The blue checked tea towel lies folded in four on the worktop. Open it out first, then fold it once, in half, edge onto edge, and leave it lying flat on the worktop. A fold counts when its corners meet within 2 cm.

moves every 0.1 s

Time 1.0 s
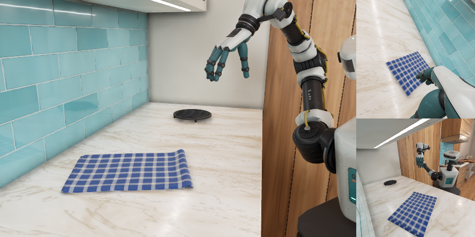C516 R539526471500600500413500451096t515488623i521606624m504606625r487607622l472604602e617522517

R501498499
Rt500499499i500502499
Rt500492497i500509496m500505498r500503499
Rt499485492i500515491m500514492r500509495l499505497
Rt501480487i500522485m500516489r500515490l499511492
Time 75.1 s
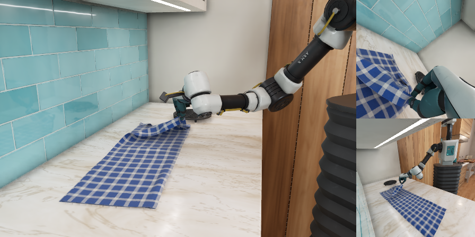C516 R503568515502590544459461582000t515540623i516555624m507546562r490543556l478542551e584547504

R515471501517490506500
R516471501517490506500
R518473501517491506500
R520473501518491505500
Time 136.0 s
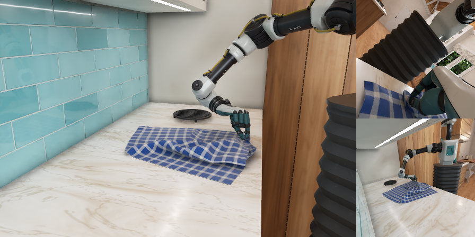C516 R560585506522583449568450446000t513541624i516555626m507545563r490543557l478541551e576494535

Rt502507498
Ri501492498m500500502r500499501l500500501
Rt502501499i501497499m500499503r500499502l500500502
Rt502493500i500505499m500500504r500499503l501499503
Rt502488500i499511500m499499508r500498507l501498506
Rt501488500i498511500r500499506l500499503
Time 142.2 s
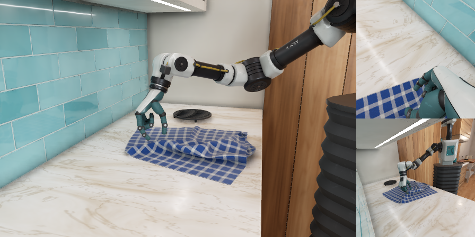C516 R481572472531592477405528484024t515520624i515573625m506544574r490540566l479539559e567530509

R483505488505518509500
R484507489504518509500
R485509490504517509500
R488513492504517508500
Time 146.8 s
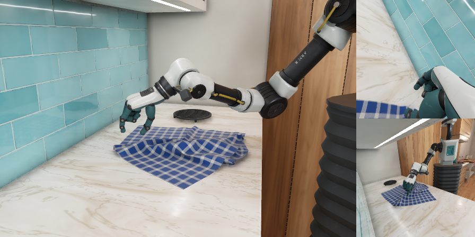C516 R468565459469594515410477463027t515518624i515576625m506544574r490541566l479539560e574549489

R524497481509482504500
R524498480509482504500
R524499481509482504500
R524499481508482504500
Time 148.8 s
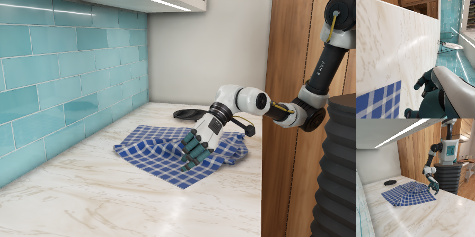C516 R505577430430572502496499400027t515518624i515576625m506544574r490541566l479539560e605560488

hold
hold
R500499499
R499500499
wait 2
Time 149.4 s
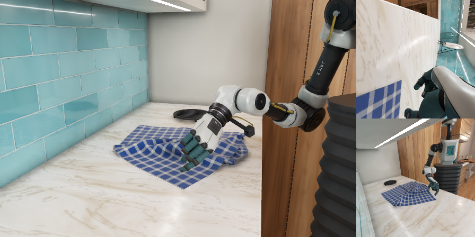C516 R505578430431572502496499400027t515518624i515576625m506544574r490541566l479539560e605560488

hold
R500506499
R500513498
R500518498
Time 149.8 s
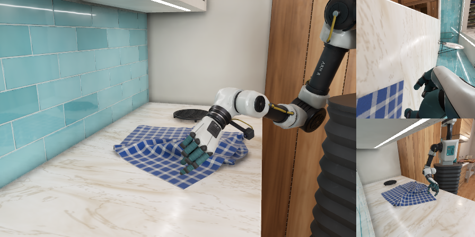C516 R505580430430572502496498400027t515518624i515576625m506544574r490541566l479539560e606560488

R500518498
R500515498
R500511498
R500507499
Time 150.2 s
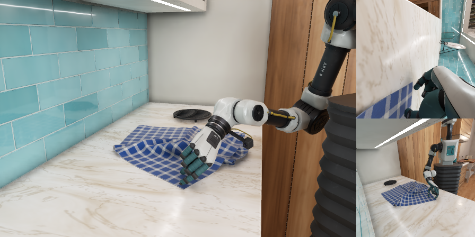C516 R504587429431572502496498400027t515518624i515576625m506544574r490541566l479539560e607561485

R500504499
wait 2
Rt501500501
Ri500501500
Rt502500501
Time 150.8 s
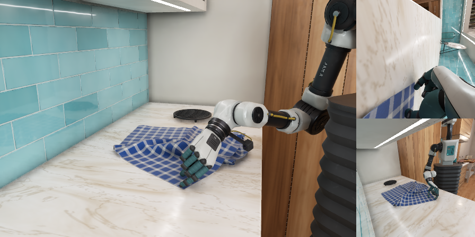C516 R504588429430572502496499400027t514518624i515576625m506544574r490541566l479539560e608561485

R500500500t501505500i500496500
R500500501t502514498i501486498m500500498r500500498l500501498
R500501502t503525494i503476494m500500497r500500497l501500497
R500500503t504530490i504472490m500500497l501500497
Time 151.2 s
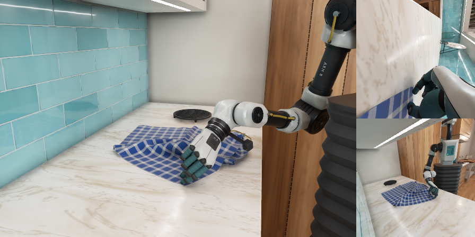C516 R504588430430572502496498400000t515536621i517558622m507544571r491541564l479539557e608561486

R500500503t503524491i503478492m500500497r499500497l501500497
R500499502t501510497i501492498m500500497r499500497
R501499502t501502501i500498501m500500497r500500497l500500498
R501499503t500498502i499502502m500500497r500500497l500500498
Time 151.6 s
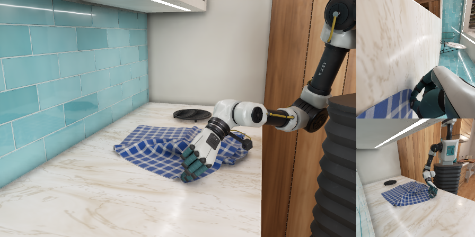C516 R505588431430572502496498400000t516541621i517553622m507544568r490540560l479539554e608560488

R500500503t501504499i500496499m500500497l500501498
R500500503t501507498i501493498m500500497r500501497l500501498
R500500502m500500497l500501498
hold
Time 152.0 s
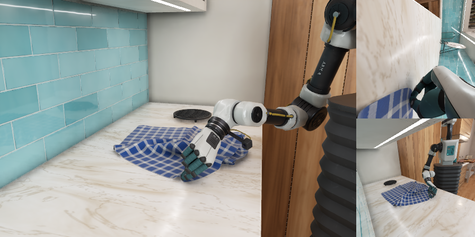C516 R505588433430572502496498400000t516542621i517553622m507544564r490541557l478541552e607559490

R500500500t501504499i501496499m500501498r500501499l500501499
Rt500501500i500498500
Rt500498501i500501501r499501499
Rt500499501i500500501m500500501r499501500l500500501
Rt501506498i501494498m500499502r500500501
R499500499t502513495i502488495
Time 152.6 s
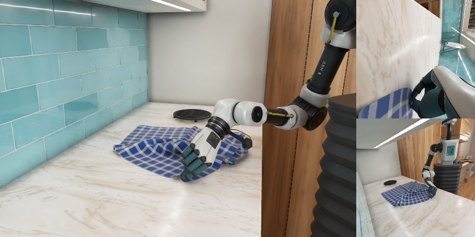C516 R505588433430572502496498400000t515541622i517553623m507545564r490542557l478541552e607559491

R499496501500502499500t502513495i502488495m499500500r500501499l501500500
R499490504500505498500m500501499
R498482506499508498500t501509497i502491496l500501499
R498478506498509498500t501511496i502489495m500500499
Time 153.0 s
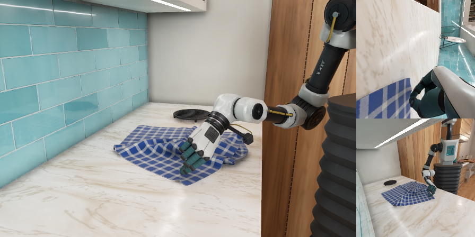C516 R504584435433574506488497401000t515542622i517552623m507545563r490543556l478542551e607559491

R499483504499506499500t499498502i499503502m500498511r500497510l501497508
Rr500497510
Rt500499502i500501502
Rt500502501i500497501l500500502
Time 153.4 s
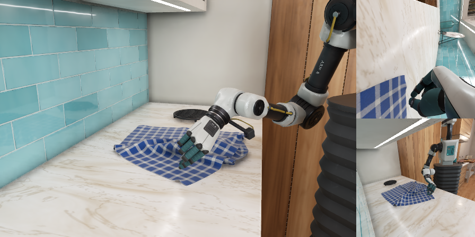C516 R504581436433574508485497401000t515540624i516555626m507543574r490540566l479539559e606559492

Ri500496500
Rt501506499i501493498
Rt502514495i503486494m500500497r500500497l500501498
Ri502487495r500500498l501500498
R501499498500498499500t501507497i501493497r500500498
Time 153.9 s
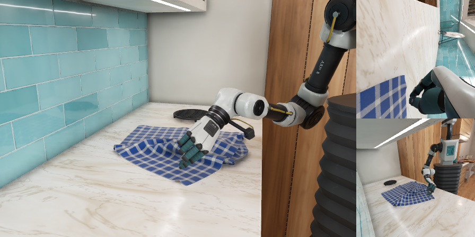C516 R504581436433574508485497401000t515543624i516552626m507543572r490540564l479539558e606559492

R502500497500496498500t500491500i499508500m500500501r500500501l501500500
R502500496499494497500t501479500i499523501m500500503r500500502l500500502
R503501496499492496500i499520500
R503503496499492496500t500482500i499517500
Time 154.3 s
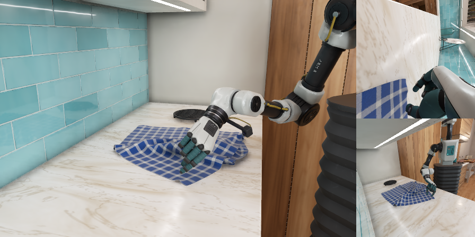C516 R505582435436577502492496400015t515526624i516570626m507543574r490540566l479539559e603557496

R503504496499493497500
R502505496500495498500
R501506497i500501500
R501507498i500499500
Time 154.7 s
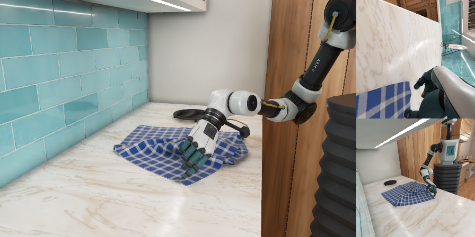C516 R505584434438578498499496400028t515517624i515577626m507543574r490540566l479539560e602556497

R501507499
R501506499t500501500
R500505499
R500503499
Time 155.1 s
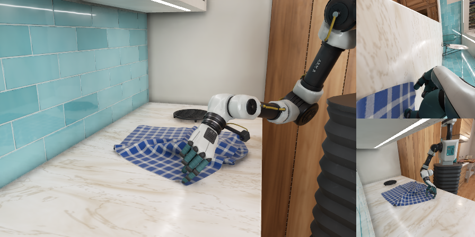C516 R506588434438579497499496400027t515517624i515576626m507543574r490540566l479539560e602556496

R500502499
R500502499
R500502499t501500500
hold
Rt503500501
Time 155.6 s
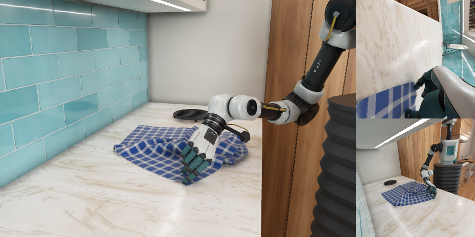C516 R506588434438578498499497400027t513518624i515576626m507543574r490540566l479539560e603557496

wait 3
R499502500t503502500i500497500
R499502502t502508499i500491499m500500499r500500499l500500499
R499502503t503518496i502482496m500500497r500500497l500500498
R500502503t503521495i502481495l501500497
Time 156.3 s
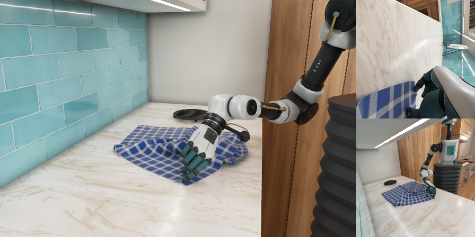C516 R506588435438578498499497400016t513524624i516566624m507543573r490540565l479539559e603556497

R500501502t504526493i503479493m500500497r500500497
R501500502i502485495m500500497r500500497l501501497
Rt502508498i501493498m500500497r500500497
Rt500500501i499499501m500500497r500500497l500500498
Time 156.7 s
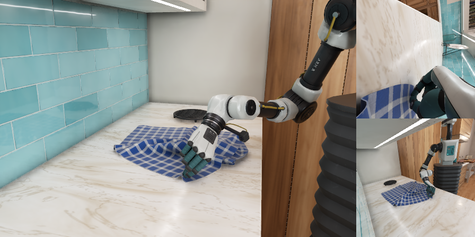C516 R506588436438578497499496400000t516542620i518553621m507543569r490540561l479540555e602555499

Rt500498502i499501502m500500497r500501497l500500498
Rt500498502i499502502m500500497l500500498
Rt500498502i499503502m500500497r500501498l500501498
R499497499500503497500t500497502m500501498r500501499l500501499
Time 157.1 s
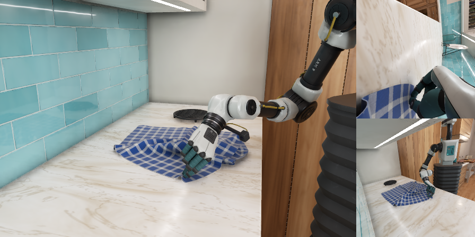C516 R506588436438578497499496400000t515540622i517554623m507543565r490541558l479540553e603555499

R498491499499508494500i499503501m500501501r500501501l500501501
R498485498499512491500t500496501i499504501l500500501
R499484497499513490500t500491501i499510502m499501503r500499504l500500503
R500484496498514489500t500484501i499516501m499500504r500500504l500499503
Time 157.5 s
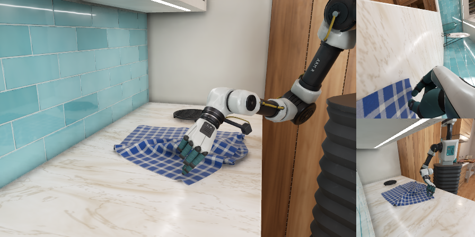C516 R505584436447585504485495401002t515535624i516560625m507545567r490541560l478540554e600556496

R500487497497514489500t500484501i499516501m500500505r500499503
R501488496497514489500t500489500m500501504r500500502l500500502
R503490495497514490500i500504500m500500502r500500502l500500502
R505492494497514490500m500500502
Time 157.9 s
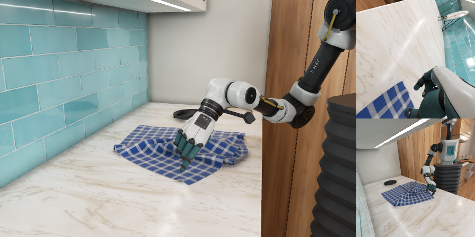C516 R506580435462592509465495406026t515519624i515575626m506545572r490541563l478540557e597558490

R506494494497515490500r500500502l500500502
R506495494497515489500m500499502
R506496493497514489500l501500501
R504497495497511492500r500499501l501499501
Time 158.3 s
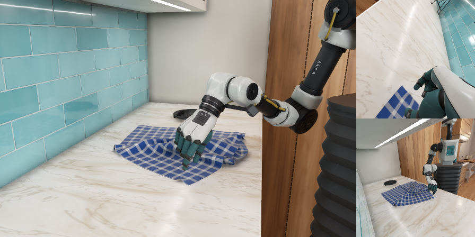C516 R509579433478597511446497416026t515518624i515575626m506544574r490541565l478540559e596560482

R502498497
R501499499500502499500
hold
hold
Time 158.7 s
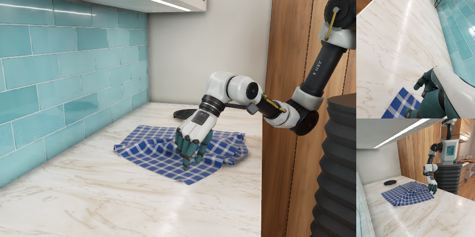C516 R510579432482598510442498419026t515518624i515575626m506544574r490540566l479539560e596560481

R503505497500502500500
R505512496499505501500
R506516496499506501500
R505515496499505501500
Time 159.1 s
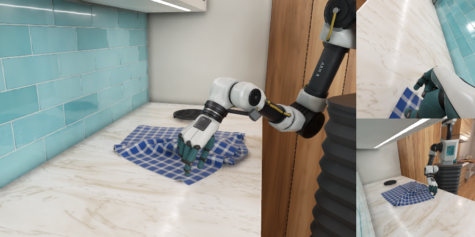C516 R511582432482598510438497421026t515518624i515575626m506544574r490540566l479539560e601562477

R503512497500503500500
R502510499
R500506499
R500503499
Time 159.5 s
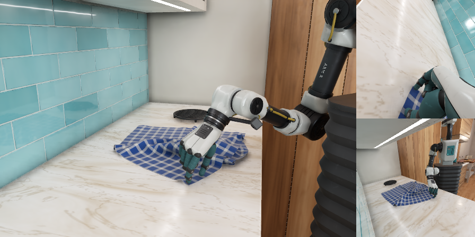C516 R512587431483598511435497424026t515518624i515575626m506544574r490540566l479539560e603563475

R500502499
hold
hold
hold
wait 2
